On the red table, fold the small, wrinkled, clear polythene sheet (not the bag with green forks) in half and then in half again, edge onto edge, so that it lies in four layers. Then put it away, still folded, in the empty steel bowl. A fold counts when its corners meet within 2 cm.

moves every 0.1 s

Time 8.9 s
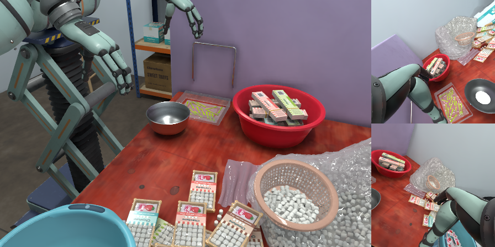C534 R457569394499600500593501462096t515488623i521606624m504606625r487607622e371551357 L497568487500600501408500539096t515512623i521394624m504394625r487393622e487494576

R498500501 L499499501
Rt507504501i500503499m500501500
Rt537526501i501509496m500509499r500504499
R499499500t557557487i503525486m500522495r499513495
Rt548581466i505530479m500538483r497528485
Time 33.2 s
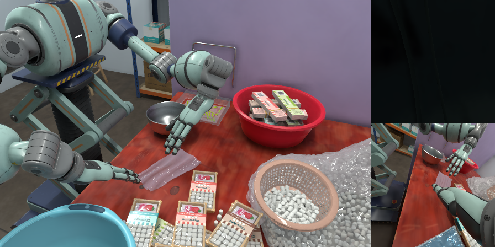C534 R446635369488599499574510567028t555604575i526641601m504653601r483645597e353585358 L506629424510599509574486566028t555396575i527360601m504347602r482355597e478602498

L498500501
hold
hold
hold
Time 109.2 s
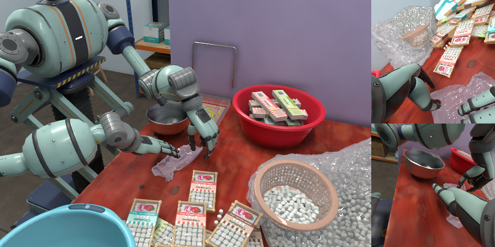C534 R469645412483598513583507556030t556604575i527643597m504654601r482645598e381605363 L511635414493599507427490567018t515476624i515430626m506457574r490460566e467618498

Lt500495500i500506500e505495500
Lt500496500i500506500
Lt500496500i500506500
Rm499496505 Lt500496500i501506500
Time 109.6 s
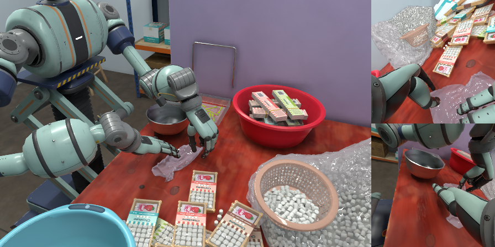C534 R469645412483598513583507556030t556604575i527643597m504654601r482645597e381605363 L510636414493599507427490567009t515471624i515437626m506457574r490460566e468618498

Rr501500500 Lt500496500i501506500
Lt500495500i501506500
L499499501t499495500i500506500
Rm499496504 Lt499495500i500506500
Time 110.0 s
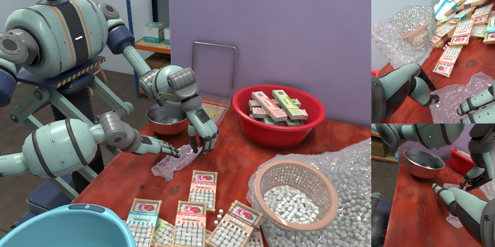C534 R469645412483598513583507556030t556604575i527643597m504654602r483645598e380605363 L510636414493599507427490567000t515465625i516444626m506457574r490460566e468618498

L499499501t500495500i500505499
Lt500495500
Lt500495500i500503499
Lt501492499i501504499
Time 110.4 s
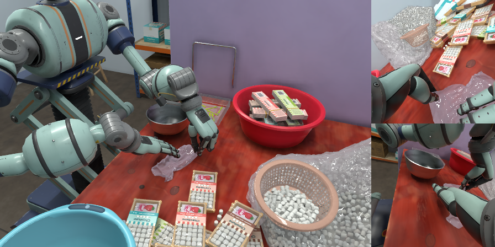C534 R469645412483598513583507556030t556604575i527643597m504654602r483645597e380605363 L510635414493599507427490567000t514463625i517449625m506457574r490460566e468618498

Lt501494499
Lt501491497i501509497m501500499r500500499
Lt501487495i502514495m501500497r500500497
R499501500501500503500 L498499502
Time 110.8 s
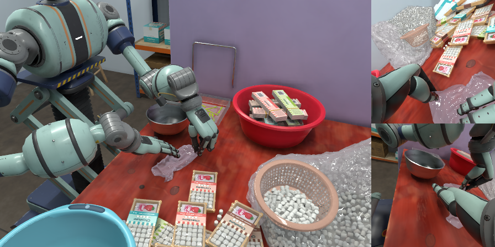C534 R469645412483598513583507556030t556604575i527643597m504654602r483645597e381605363 L510635414493599507427490567000t514462625i517449625m506457573r490460565e468618498

R499501500505500505500m499496505 L497498503t502486495m500500497r500500497e505496501
R499501500505500505500 L495497505499500499500m500500497r500500497e507498506
Rr499500500 L494495508498501498500m500500497r500500497e507501510
R498501501500500503500m499497504 L491495511497502497500m500500497r500500497e507505514
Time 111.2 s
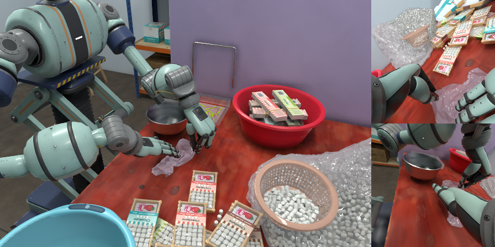C534 R469645412479596519583507556030t556604575i527643597m504653602r483645597e381605363 L509634416494600505427492568000t514462625i517450625m507457569r490460561e469619502

Rm499496504r499499501 L489497512497502497500m500500497r500499497e509506518
Rm500494505 L489499512497502497500m500500497r500499497e511504520
R499502500m500494506 L489500512497502497500m500500497e511503521
Rm499496504 L491501510498501498500r500499498e509501516
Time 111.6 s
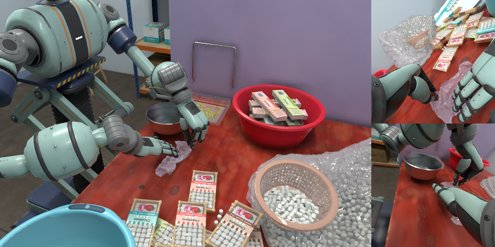C534 R469645412479596519583507556029t556604575i527643597m505653603r483645597e381605363 L505634421500600501429499570000t514462625i517450625m507457565r490459557e473622511

Lm500499498
Rm499497503r499499502 L498499501r500499499
Rm499497503 Lm500499499r500499499
Rr499498502 Lm500499499
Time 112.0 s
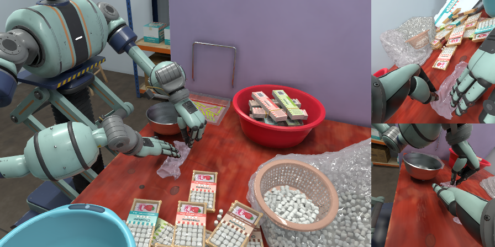C534 R469645412479596520583507556029t556604575i527643597m505653602r483646596e381605363 L503634422500600500429500570000t514462625i517450625m507456563r490457556e474623513

Rm498497503r499499500
Rr499499501
Rr499498502
Rm498496504r499497503
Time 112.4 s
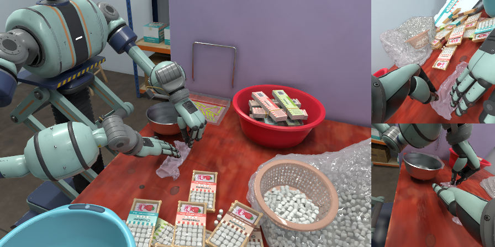C534 R469645412479596519583507556029t556604575i527643597m505653602r482646596e381605363 L503634422500600500429500570000t514462625i517450625m507455563r490457555e474623513

hold
Rm498496505r499497503
hold
Rm498497504
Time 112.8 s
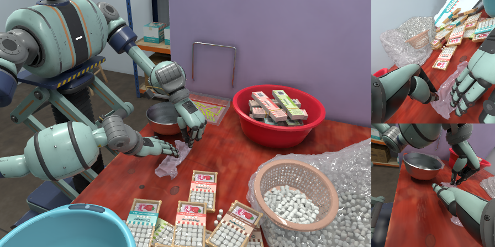C534 R469645412479596519583507556029t556604575i527643597m504653603r482645597e381605363 L503634422500600500429500570000t514462625i517450625m507455563r490457555e474623513

Rm498498503r499498503
hold
Rm499498502
hold
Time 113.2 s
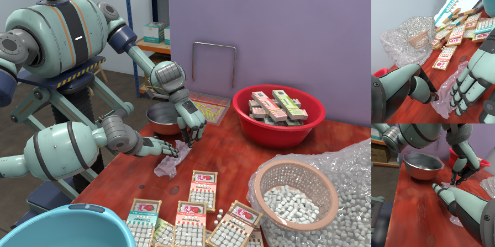C534 R469644412479596520583506556029t556604575i527643597m504652604r482645598e381605363 L503634422500600500429500570000t514462625i517450625m507455563r490457555e474623513

Rm499498502
Rm499499501
hold
Rm499499500
R497503500m499499500r499498501 L502499496501500501500e505491496
R496503500499501502500m499499499 L505499490502499502500e510481491
R495503499m499499499 L506499484503499503500e512475486
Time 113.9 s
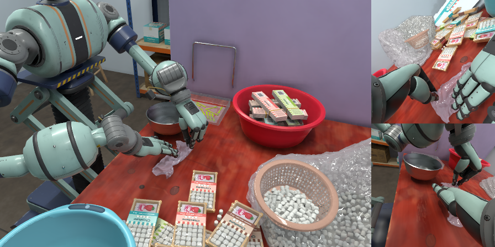C534 R469645412480596520583506556029t556604575i527643597m504652604r482644598e381605363 L505634420499600502428498570000t514462625i517450625m507455563r490457555e476619511

R492502497499502502500m499499499r499499501 L505500482503500504500e510474483
R489502495499503503500m499500497 L502502481503501503500e507475483
R487502495499503503500m499501496r499500501 L498503480503502503500e504475482
R485502494499504502500m500502494r500498503 L493503481502504502500e502478483
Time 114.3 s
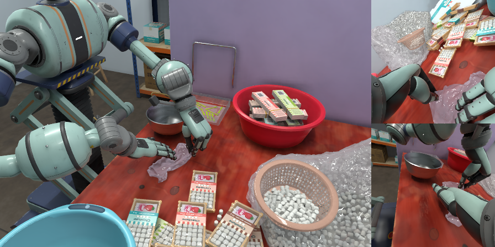C534 R466645411479596520584507553029t556604575i527643597m504653602r482645597e377603362 L506635413494600506429491570000t514462625i517450625m507455563r490457555e480609505

R483501492499505501500m500500498r500498503 L488502483500505501500e501483487
R482500492499505501500m501501500 L484500484499505500500e500486489
R482501493500505501500m501502500r499497504 L483499486499505500500e500486489
R483501493500505501500m500501501r499497503 L483499487500505500500e500485489
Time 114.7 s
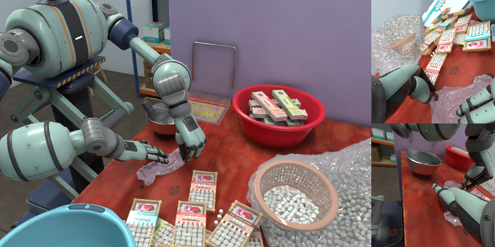C534 R459645408481596521588507547030t556604575i527643597m504655599r483646596e368599360 L501636406493599508434490575000t514462625i517450625m507455563r490457555e480603501

R485500493500505501500m500498504r499498502 L484499488500504500500e500485489
R487500494500504502500 L487499490500503500500e499488491
R489500496500503501500m500498502r499496504 L490498492499503500500e498491492
R493501498500502501500 L494499496e498495494
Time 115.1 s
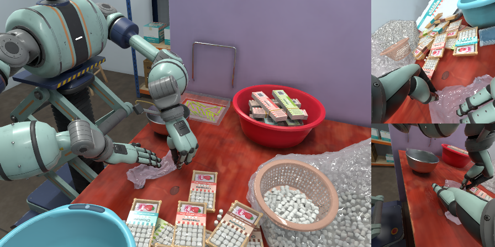C534 R454645405482596522591507542030t556604575i527643597m504655601r483646596e361594359 L495636400494599509439489578000t514462625i517450625m507455563r490457555e481598498

Rm500499501r499496504 L497499499500501500500
R498501500
Rr498496505
Rm500499501
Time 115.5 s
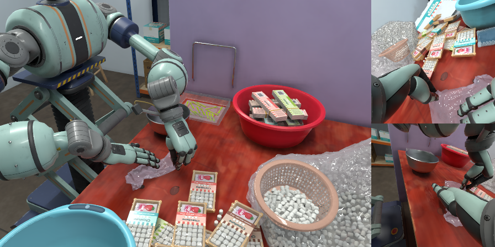C534 R453645405482596523591507541030t556604575i527643597m505654602r483645597e360594359 L495636400494599508440490579000t514462625i517450625m507455563r490457555e481597498

L498500501
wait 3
L499499501
hold
Rr498497503 Lt501489497i501509497m500500501r500500501
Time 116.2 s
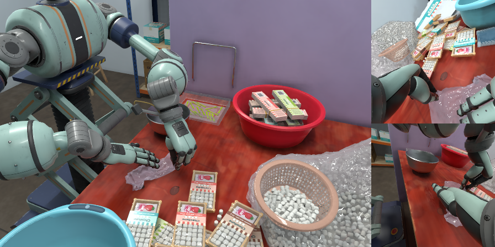C534 R453645405483596523591507541029t556604575i527643597m505653602r483645598e360593359 L494636400494599508440490579000t514462625i517450625m507455563r490457555e481597498

Lt501501499i500496500m500501505r500502505
Rr498496503 Lt501513499i499482500m500502508r500503509
Lt501516499i498476501m500500506r500502508
Lt500514500i498479500m500500506r500501505
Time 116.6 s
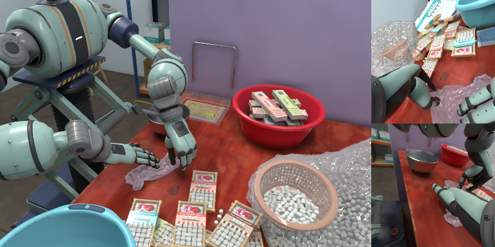C534 R453645405482596523591507541029t556604575i527643597m505653602r482644597e360594359 L494636400494599508440490579016t515475624i515431626m507456570r490460564e481597498

Rm500501500r498497503 Li499492499m500501504
Rr498498503 Lm500500503r500500501
hold
Rr498497504
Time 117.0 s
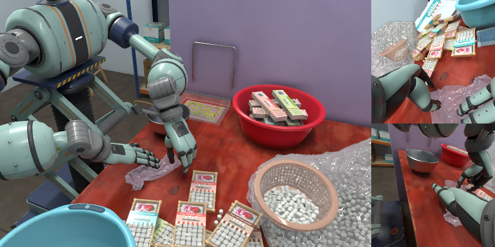C534 R453645405482596523591507541030t556604575i527643597m505654602r482645597e360594359 L494636400494599508440490579022t515479625i515427625m507456574r490460566e481597498

Rm500501499
Rr499496504
hold
Rm500500499 L499497501
L499494501e501492497
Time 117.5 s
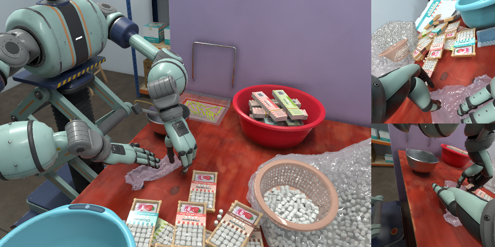C534 R453645405483596523591507541030t556604575i527643597m505655601r482645597e360593359 L494636400494599508440490579023t515479625i515427625m507456574r490460566e481597498

L499488501e503486497
Rr499496504 L499480501e505480497
L499481501e504482497
Rm500501498r499496505
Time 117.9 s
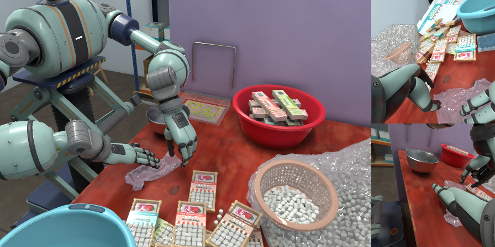C534 R453645405483596523591507541029t556604575i527643597m505653603r482644598e360593359 L495629400494599508440490579023t515479625i515427625m507456574r490460566e483590498

Rm499502496
Rr499497504
hold
Rm500503495r499498503
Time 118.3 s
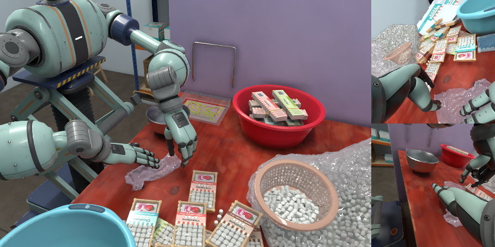C534 R453644405483596523591507541029t556604575i527643597m504653603r482644598e360593359 L495629400494599508440490579023t515479625i515427625m507456574r490460566e484590498

Rm500503494 L499498501500501500500
R499498500m500504492 L500494502500508500500e502494501
R498494500m500504493r499498502 L502490503500515500500e507485506
R498490500m500500499r499498502 L504490504499518500500e508484506
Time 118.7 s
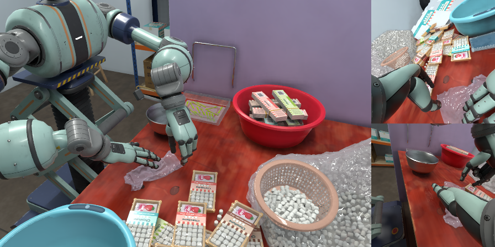C534 R453644405482596523591508541031t556604575i527643597m504656597r482643600e360593359 L495627400495599509449489586023t515479625i515427625m507456574r490460566e486586500

R496487499m500497504r500500499 L503492506499518500500e507488506
R492483496m500497505r501502498 L501495507500518500500e506488507
R488481493499500500500m500498503r501502497 L500498508500518500500e505490505
R485484486497499498500 L500499508499518500500e504495505
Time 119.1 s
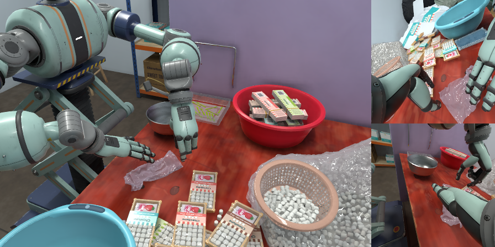C534 R450637403481596522591508541030t556604575i527643597m504654601r482644598e358588358 L497626403498599510474490596023t515479625i515427625m507456574r490460566e490580504

R482491481496497497500 L500501509499518501500e503497505
R480497477495496497500 L499502509500518501500
R480500474494495496500 L499502509500518500500
R480502473494495496500 L499503509499518500500
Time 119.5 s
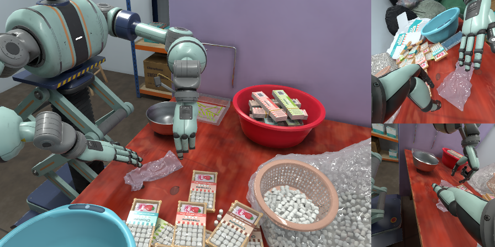C534 R442635392486598513589506546030t556604575i527643597m504653602r482644597e348576358 L497627406500600509504491599023t515479625i515427625m507456574r490460566e491580507

R480501474494495496500 L499503509499518500500
R479501474493495495500 L499502510500518500500
R479501473493495495500 L499503510500518500500
R479501474493495496500 L500502509499518501500
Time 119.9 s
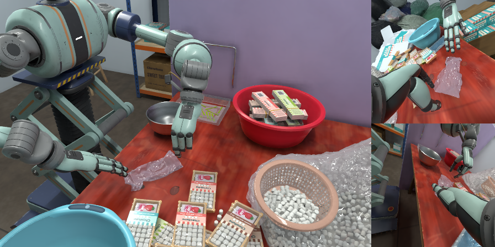C534 R435636381492600503586505551030t556604575i527643597m504653602r482645597e339562361 L497628409502600508528491596023t515479625i515427625m507456574r490460566e492583509

R481501476494495496500 L499502509500518501500
R487501485496497497500 L499503509500518500500
L499503509499518499500
L499502510499518500500e495499487
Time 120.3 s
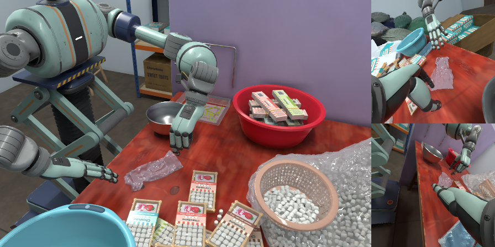C534 R430636374496600497584505554030t556604575i527643597m504653602r482644597e336555363 L498630413504600506555493583023t515479625i515427625m507456574r490460566e491585508

L499502510500519500500e494493487
L499501509500518500500e493492485
L498502509500518500500e492493485
L499502510500518500500e491493485
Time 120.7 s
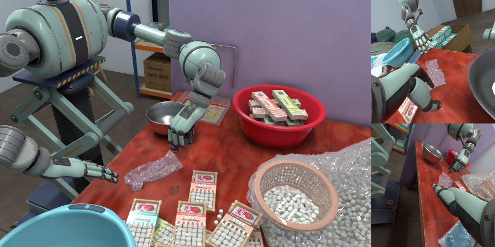C534 R430637374496600497584505554030t556604575i527643597m504653602r482645597e336555363 L498631417505600505576493565023t515479625i515427625m507456574r490460566e490582505

L499502510499517500500e492494484
L498500507500511500500
hold
hold
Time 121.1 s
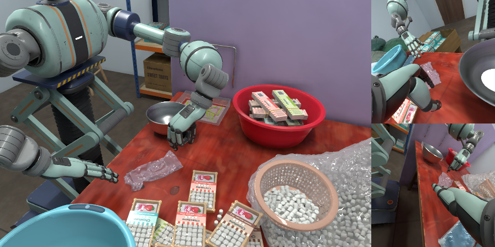C534 R430636374496600497584505554030t556604575i527643597m504653602r482645597e336555363 L498631419505600504584493554023t515479625i515427625m507456574r490460566e489579503

hold
Lt504498500i500496500m500500501
Lt528486498i500479499m499498517r500501507
Lt547464486i502454490m497473545r498492533
Lt546446469i507441476m497421543r495451553
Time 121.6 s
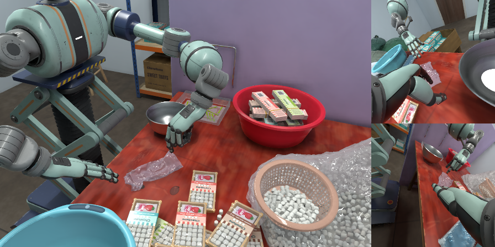C534 R430636374496600497584505554030t556604575i527643597m504653602r482645597e336555363 L498632419505600504584493554022t545465622i515403624m505452598r491461579e489579503

Lt519439457i509455475m499402512r491407530
Lt493451463i509478483m501422480r492412498
Lt487472478i506493493r499451482
Lt490489493i503497496r502485489
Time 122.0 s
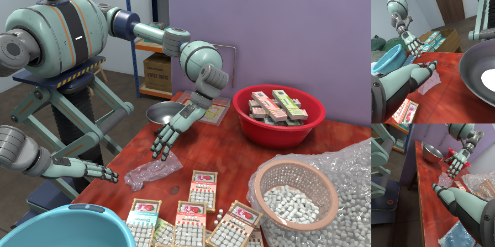C534 R430636374496600497584505554030t556604575i527643597m504653602r482645597e336555363 L498632419505600504584493554032t564403578i525359600m504352608r481368609e489579503

Lt494497499i501498498r502492493
Lm500510510
Lm500514513
Lm499514512
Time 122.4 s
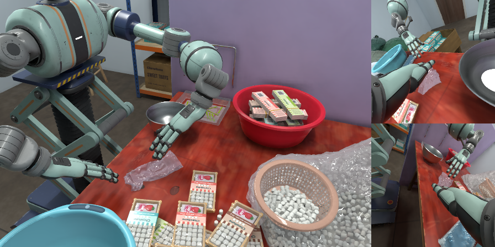C534 R430636374496600497584505554030t556604575i527643597m504653602r482645597e336555363 L498632419505600504584493554028t557397575i527356597m504353609r483356599e489579503

Lm499515511
Lm498516509
Lm497516509
Lm499517507
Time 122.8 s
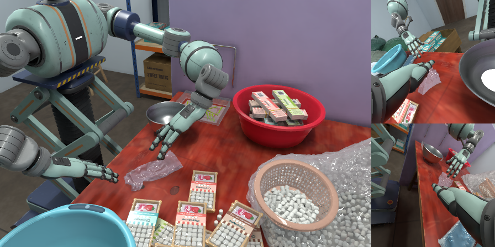C534 R430636374496600497584505554030t556604575i527643597m504653602r482644597e336555363 L498632419505600504584493554017t556397575i527356597m502373623r483356599e489579503

Lm502517506
Lm503517505
Lm502518503
Lm501518502
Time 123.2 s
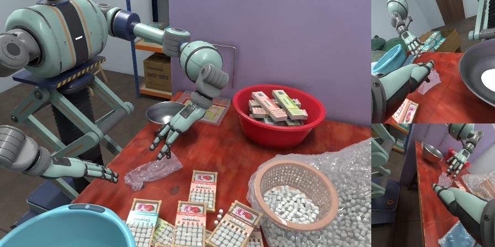C534 R430636374496600497584505554030t556604575i527643597m504653602r482645597e336555363 L498632419505600504584493554004t555397575i527356597m504398632r483356599e489579503

Lm500518501
Lm500518499
R499502500 Lm500517498
R501508500501502500500 Lm500517497
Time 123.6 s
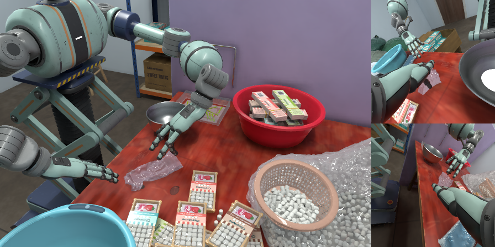C534 R430637374496600497584505554030t556604575i527643597m504653602r482645597e336555363 L498632419505600504584493554000t555397575i527356597m504420632r483356599e489579503

R502512499501503499500 Lm500517496
R502513499501503499500 Lm500516495
R502511500500503499500 Lm501516494
R502510501500503499500 Lm501515493
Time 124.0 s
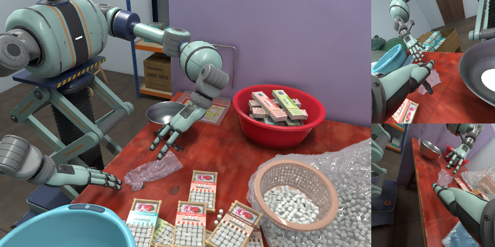C534 R432642374496600499587504550030t556604575i527643597m504653602r482645597e338558362 L498632419505600504584493554000t556397575i527356597m505444625r483356599e489579503

R502509501 Lm500514492
R502508500 Lm500514491
R501505500 Lm500513490
R499502501 Lm500512489
